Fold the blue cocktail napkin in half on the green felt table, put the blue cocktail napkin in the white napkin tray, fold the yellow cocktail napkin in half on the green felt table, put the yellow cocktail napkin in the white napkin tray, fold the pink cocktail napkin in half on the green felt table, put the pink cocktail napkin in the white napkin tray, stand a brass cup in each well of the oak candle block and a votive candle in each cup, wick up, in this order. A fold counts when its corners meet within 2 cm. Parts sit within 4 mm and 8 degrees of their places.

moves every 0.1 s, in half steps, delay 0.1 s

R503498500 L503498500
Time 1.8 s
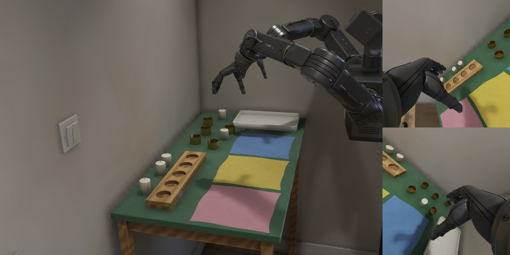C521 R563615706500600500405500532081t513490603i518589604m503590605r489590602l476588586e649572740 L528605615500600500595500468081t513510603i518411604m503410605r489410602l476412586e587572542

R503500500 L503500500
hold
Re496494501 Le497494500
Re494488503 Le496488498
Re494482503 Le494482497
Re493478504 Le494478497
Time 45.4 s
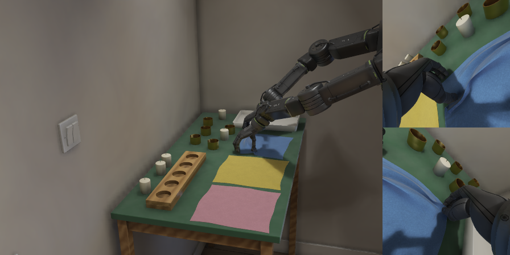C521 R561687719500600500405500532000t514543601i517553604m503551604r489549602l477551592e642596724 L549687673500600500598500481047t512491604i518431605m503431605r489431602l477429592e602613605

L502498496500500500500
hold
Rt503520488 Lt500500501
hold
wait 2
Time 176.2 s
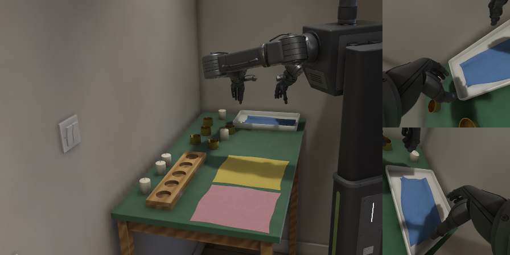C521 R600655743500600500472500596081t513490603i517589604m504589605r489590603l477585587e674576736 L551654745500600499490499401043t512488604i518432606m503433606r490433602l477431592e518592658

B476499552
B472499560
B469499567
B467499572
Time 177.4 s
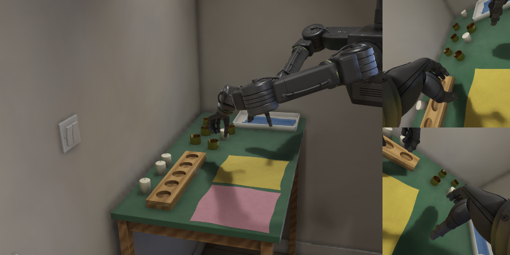C521 R563654663500600500421500561081t513490603i517589604m504589605r489590603l477585587e627576703 L522654636500600500551500414043t512488604i518433605m503433606r490433602l477431592e545592549

B472499562
B475499555
B479500547
B483500538
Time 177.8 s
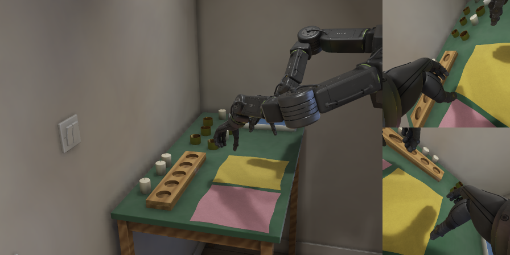C521 R562654637500600500411500546081t513490603i517589604m504589605r489590603l477585587e618576688 L527654604500600500565500424043t512488604i518433606m503433606r490433602l477431592e566592521

B487500528
B491500518
B496500508
hold
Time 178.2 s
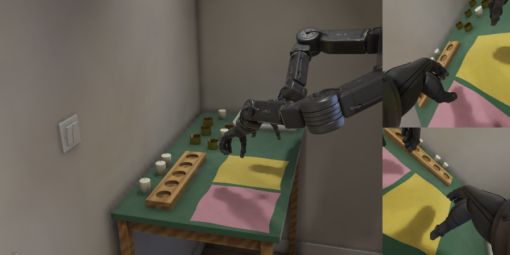C521 R563654627500600500408500539081t513490603i517589604m504589605r489590603l477585587e614576680 L531654590500600500571500429043t512488604i518433606m503433606r490433602l477431592e578592509

hold
hold
hold
hold
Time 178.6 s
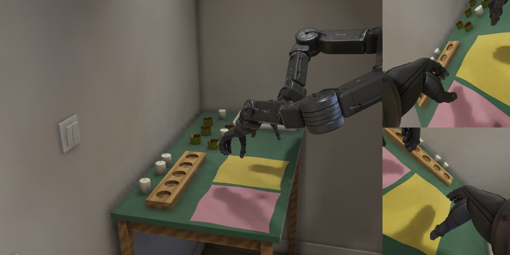C521 R563655627500600500408500539081t513490603i517589604m504589605r489590603l477585587e614576679 L530654591500600500571500429043t512488604i518433606m503433606r490433602l477431592e579592509

R494498511t500504501i500491501m500495500r500496500l500495503 L501498507500496500500
R482502525500498500500t500510501i500486501m500489500r500490500l500490504 L494502517500492500500
R466506542500496500500t500512501i500486501m500488500r500489500l500489504 L487506531500486500500
R455512555500494500500t500512500i500488500m500488500r500489500l500491502 L483510538500480500500
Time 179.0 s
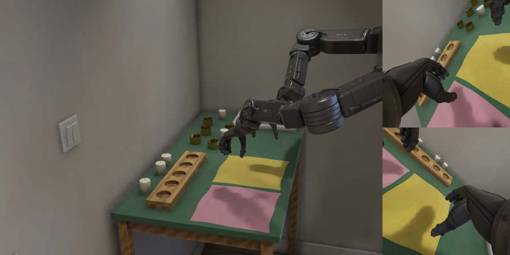C521 R561655629500600500408500539071t513497605i517578605m504582605r490583603l477578591e615576680 L530654592500600500573500431043t512488604i518433606m503433606r490433602l477431592e578592509

R449516563500494500500t500511500i500495500m500488500r500489500l500493501 L481516542501478501500
R448520564t500505500i500496500m500495500r500490500l500496500e509508513 L480522543500476503500
R448526562500496503500t500505500i500497500m500495500r500496500e505514506 L480528543500476503500
R448532559500494503500t500501500i500499500m499500500r500497500e501518501 L481532542501476501500
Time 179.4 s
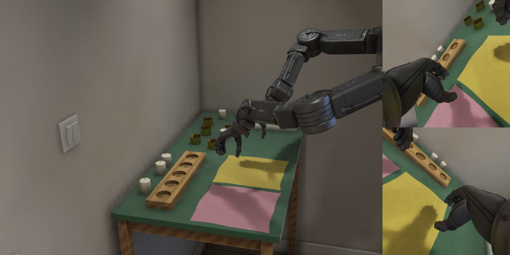C521 R553658639501600500407501536050t513508605i517570605m504570605r490569603l477569592e617578683 L526658599500600500580500441043t512488604i518432605m503433606r490433602l477431592e576595517

R449538557t500509500i500496500m500497500e499524496 L480538540501476501500e493528563
R450544555501496501500t500501500i500499500m500498500 L480544537500478500500
R453548552t500506500i500496500m500497500 L479548533499478501500
R454556548500498500500t500499500i501500500m500499500 L479554530499478501500
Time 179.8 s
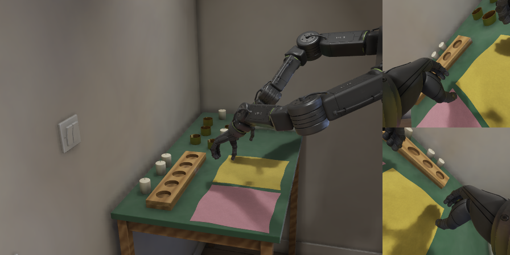C521 R543665649500600500406500533042t513513605i517567605m503567605r490568603l477569592e616582682 L522665606501600500588499453043t512488604i518432605m503433606r490433602l477431592e575601529

R459562541t500499500 L479562525500480503500
R462566535 L482568522501482501500
R469568526i500501500 L485568516501484501500
R477564519 L488566511501488501500
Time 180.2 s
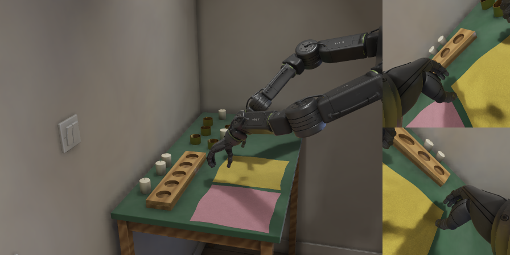C521 R536675655501600499406501533042t513512605i518567605m503567605r490568603l477569592e615588679 L518675610501600500593500462043t512488604i518432605m503433606r490433602l477431592e576605537

R485556511 L493556507499490501500
R491542505 L496542504
R497526503 L500526503
hold
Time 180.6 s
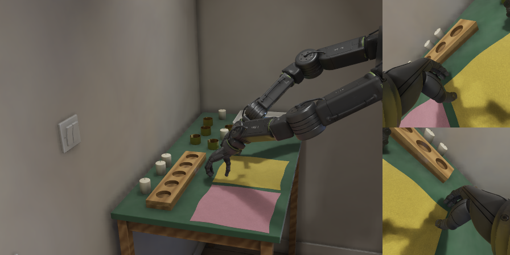C521 R533684657500600500405501533043t513512605i518567605m503567605r490568603l477569592e615597673 L517684611500600500594500467043t512488604i518432605m503433606r490433602l477431592e579610545

R503504500501500501500
hold
hold
hold
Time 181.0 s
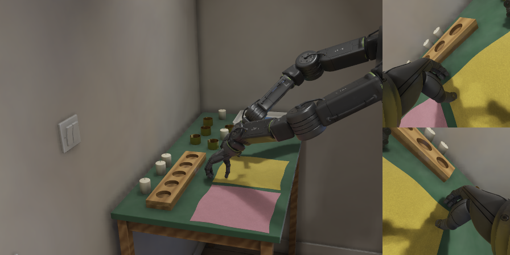C521 R533685657500600500405500533043t513512605i518567605m503567605r490568603l477569592e615598672 L516685611500600500594500467043t512488604i518432605m503433606r490433602l477431592e579611546

hold
hold
R503498497 L501496499
hold
hold
L503498497
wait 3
R503500500 L501500499501500501500
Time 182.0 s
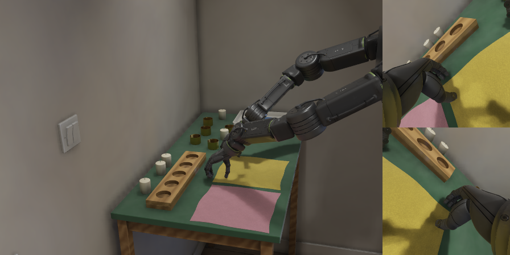C521 R533685657500600500405500533043t513512605i518567605m503567605r490568603l477569592e614599671 L516685611500600500594500467043t512488604i518432605m503433606r490433602l477431592e579611546

R503504500 L501506499
R501508501 L501510499503498503500
R500512500 L503514500
R500510500 L503512500
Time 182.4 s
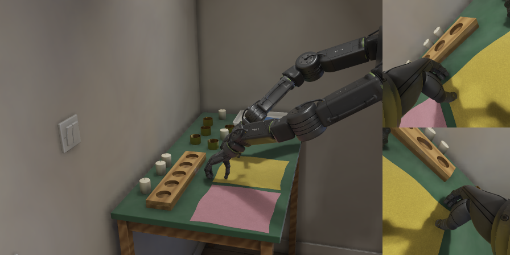C521 R533686657500600500405500533043t513512605i518567605m503567605r490568603l477569592e614599671 L516686611499600501595501468043t512488604i518432605m503433606r490433602l477431592e580612546

R501508499 L503510500
hold
L503504500
R503504500 Lt501501501
